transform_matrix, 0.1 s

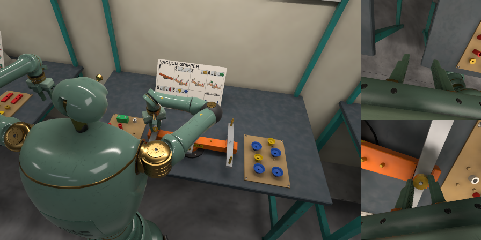R 416 -134 111, 0 0 -100, -51 86 -1, 28. L 391 403 242, 0 0 -100, -1 -100 0, 45. Base. Camera -360 -377 1019, 69 10 -72, 17 -99 3
right matrix: -0.858 -0.514 0.003 0.416 -0.514 0.858 -0.004 -0.134 -0.001 -0.005 -1.000 0.111; gripper: 0.028
left matrix: 1.000 -0.012 0.003 0.391 -0.012 -1.000 -0.003 0.403 0.003 0.003 -1.000 0.242; gripper: 0.045
base: 0.000 0.000 0.000

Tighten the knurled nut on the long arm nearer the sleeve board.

right matrix: -0.999 -0.051 0.000 0.416 -0.051 0.999 -0.006 -0.135 0.000 -0.006 -1.000 0.112; gripper: 0.018
left matrix: 1.000 -0.012 0.003 0.391 -0.012 -1.000 -0.002 0.402 0.003 0.002 -1.000 0.242
